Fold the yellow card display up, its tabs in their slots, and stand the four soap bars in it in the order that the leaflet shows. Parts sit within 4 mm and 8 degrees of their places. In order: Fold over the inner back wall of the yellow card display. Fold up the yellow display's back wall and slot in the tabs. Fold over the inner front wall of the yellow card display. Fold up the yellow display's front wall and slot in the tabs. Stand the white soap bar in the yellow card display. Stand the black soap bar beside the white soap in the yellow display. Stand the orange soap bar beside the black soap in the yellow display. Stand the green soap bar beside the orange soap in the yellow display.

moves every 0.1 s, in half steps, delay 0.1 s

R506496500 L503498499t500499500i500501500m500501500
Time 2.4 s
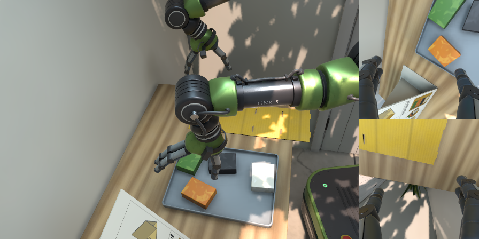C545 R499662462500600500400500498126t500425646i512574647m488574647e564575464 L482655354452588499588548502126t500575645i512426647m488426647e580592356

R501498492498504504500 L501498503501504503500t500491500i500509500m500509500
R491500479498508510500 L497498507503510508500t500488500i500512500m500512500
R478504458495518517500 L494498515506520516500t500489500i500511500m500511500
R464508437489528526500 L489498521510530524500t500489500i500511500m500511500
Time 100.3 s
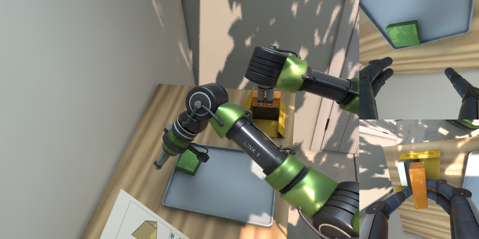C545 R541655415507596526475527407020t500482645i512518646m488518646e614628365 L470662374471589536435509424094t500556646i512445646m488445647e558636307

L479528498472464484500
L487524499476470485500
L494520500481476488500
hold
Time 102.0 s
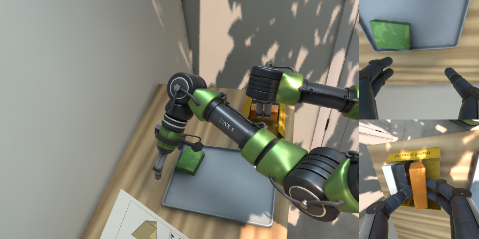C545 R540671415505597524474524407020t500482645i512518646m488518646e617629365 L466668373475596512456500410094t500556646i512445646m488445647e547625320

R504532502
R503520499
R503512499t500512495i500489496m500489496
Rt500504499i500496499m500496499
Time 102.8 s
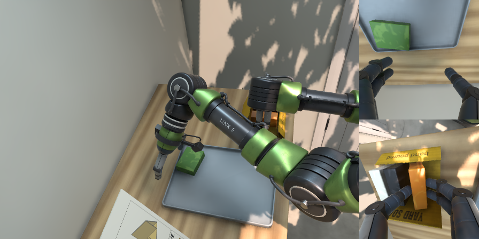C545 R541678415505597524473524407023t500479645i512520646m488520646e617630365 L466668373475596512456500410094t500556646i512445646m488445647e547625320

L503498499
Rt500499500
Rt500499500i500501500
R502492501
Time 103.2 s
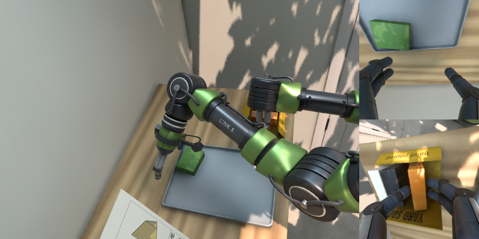C545 R541678416505597523473524407028t500477645i512522646m488523646e617630365 L466668373476596512456500410094t500556646i512445646m488445647e547625320

R504486502
R504476506495500502500
R507468509490500502500
R507454509486500503500
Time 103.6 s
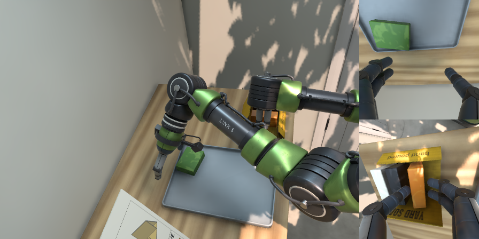C545 R541676416504597522473523406029t500476645i512523646m488523646e618630366 L466668373476596512456500410094t500556646i512445646m488445647e547625320

R507440509485500505500
R504422506486500503500
R501414503488498504500t500495500i500504500m500505500
R492418499481494503500t500489500i500511500m500511500
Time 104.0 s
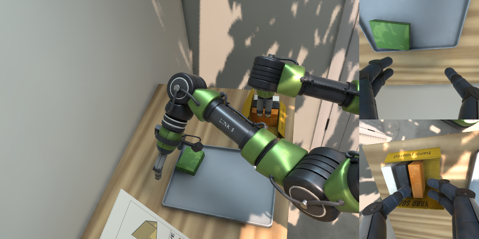C545 R541668417503599515473515405029t500476645i512523646m488523646e617629368 L466668373475596512456500410094t500556646i512445646m488445647e547625320

R485432494471490503500
R479444493462486502500t500493500
R477452493457484504500
R475456492455484505500
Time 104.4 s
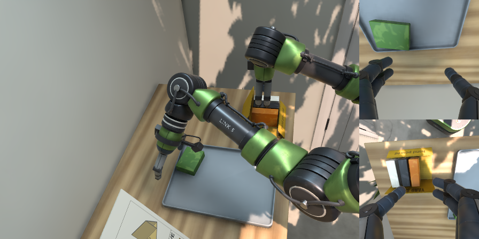C545 R539656416501600502477502403049t500466645i512533647m488533646e613626371 L466668373475596512456500410094t500556646i512445646m488445647e547625320

R473456491455484505500 L504498502
R474458489455482505500 L511500505
R474458489455482505500 L523502512
R476458490455484505500 L552510526
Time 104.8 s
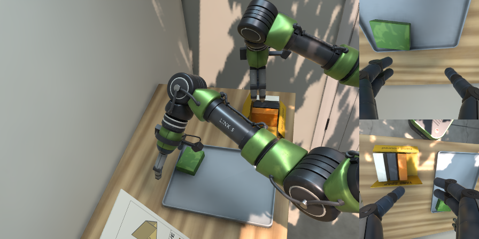C545 R534649414500596473488474404051t500465645i512534646m488534646e606617380 L467668374475596512456500410094t500556646i512445646m488445647e548626320

R475458492454484507500 L576516541500502500500
R475460492454484507500 L588518548
R476460490455484505500 L585516546500502500500
R480466491462486503500 L562512533
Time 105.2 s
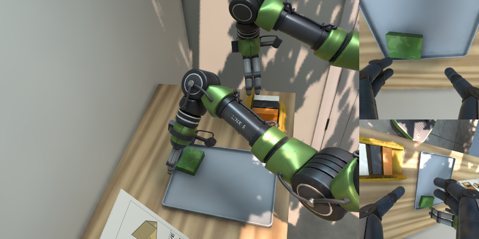C545 R529643412500588452496452412051t500465645i512534646m488534646e603611386 L476670379475596512455500410094t500556646i512445646m488445647e553627321

R483472493471490503500 L536506517
R489482495483494504500
hold
L504498500
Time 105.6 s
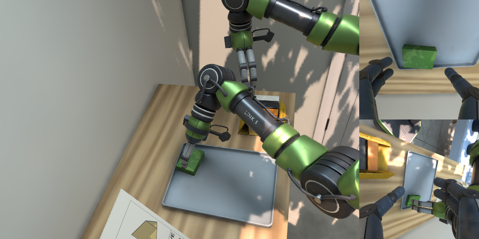C545 R526638411503578437503437422051t500465645i512534646m488534646e599603391 L484672383476596512455500411094t500556646i512445646m488445647e556628322

hold
hold
hold
R503500499498500499500 L497514501
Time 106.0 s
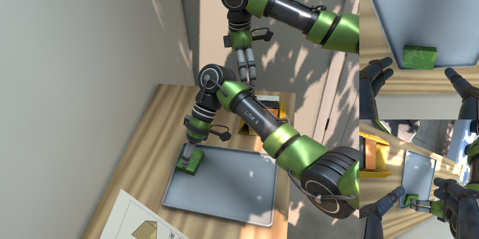C545 R526638411502577436504436423051t500465645i512534646m488534646e599603391 L484672383476596512455500411094t500556646i512445646m488445647e556628322

R501502498 L491532505
L486554507
R501502498 L484568508
L486566507
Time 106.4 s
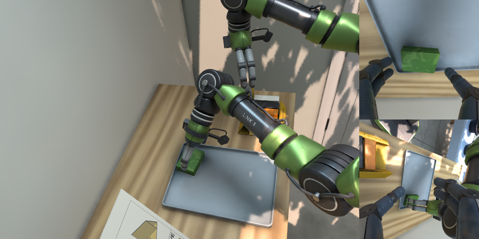C545 R526638411503577436503436424051t500465645i512534646m488534646e599602391 L483678385476596512455500411094t500556646i512445646m488445647e555628323

L489554506t500497499i500505500m500503499
L494532504t500489499i500513500m500511499
Lt500488500i500513500m500511500
Lt500487500i500512500m500512500
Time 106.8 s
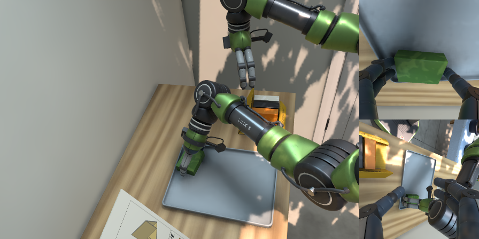C545 R525639411503577436503436424051t500465645i512534646m488534646e599602391 L480687386476596512455500411081t500550645i512453646m488452646e553626324

Lt500496500i500502500m500501500
L503494499t500489500i500508500m500507500
L501484498t500481498i500514499m500513499
L503462499502502501500t500479498i500516499m500515499
L503440499503506503500t500478498i500519499m500518499
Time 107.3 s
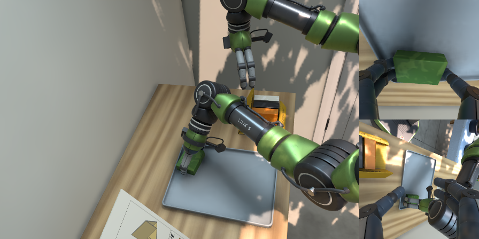C545 R525639411503577436503436424051t500465645i512534646m488534646e599602391 L480686386476596512455500411076t500547645i512454646m488454646e553626324

L507434499510514506500
L512436498517522511500
L519446497522528516500i500519498
L522450499527532518500
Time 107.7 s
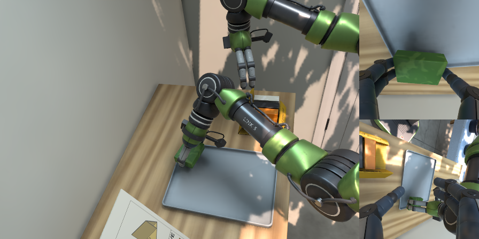C545 R526639411503577436503436424051t500465645i512534646m488534646e599602391 L481676386473594520448504415075t500547645i512454647m488454647e556629321

L528456501529536519500
L532460501529536519500
L540462504529538519500
L546464504528536521500
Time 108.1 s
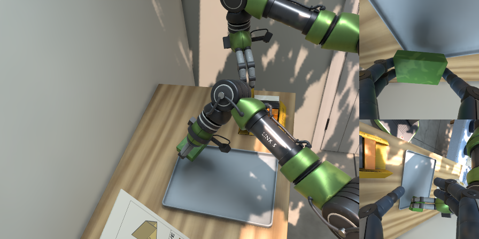C545 R526639411503577436503436424051t500465645i512534646m488534646e599602391 L485669387470587540431510428075t500547645i512454647m488454647e564637310

L552464506528536521500
L555464508529536519500
L562464508529538519500
L565466510529538519500
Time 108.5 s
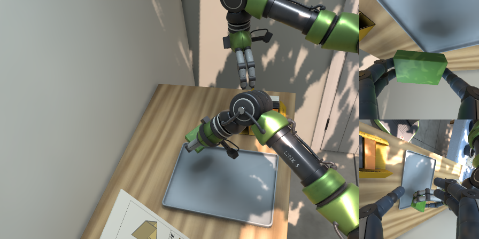C545 R526639411503577436503436424051t500465645i512534646m488534646e599602391 L493663388472576559417512445075t500547645i512454647m488454647e572642299

L571470512529538519500
L574470514531536519500
L581472514531536519500
L585472514531536519500
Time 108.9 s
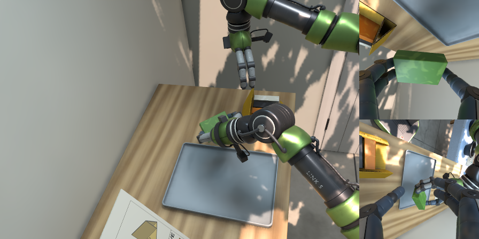C545 R526639411503577436503436424051t500465645i512534646m488534646e599602391 L505658391479562576407510466075t500547645i512454647m488454647e580645288

L593472517529538519500
L594474518527536518500
L584478516524530515500
L566484513520524510500
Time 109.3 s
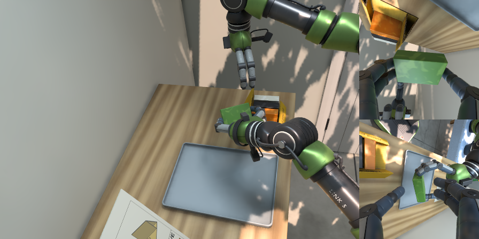C545 R526639410503577436503436424051t500465645i512534646m488534646e599602392 L521653394491546588401503489075t500547645i512454647m488454647e589646276

L543488507512516507500
L523494503
hold
hold
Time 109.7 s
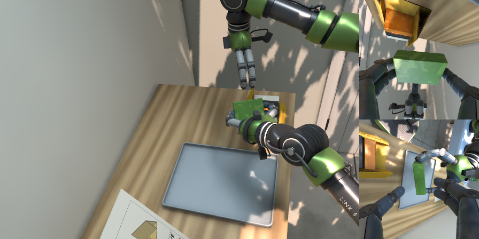C545 R526639411503577436503436424051t500465645i512534646m488534646e599602392 L526652395496541591400500495075t500547645i512454647m488454647e590646273

hold
R503506488
R505518478
R504534465
R505542457t500504500i500496500m500496500
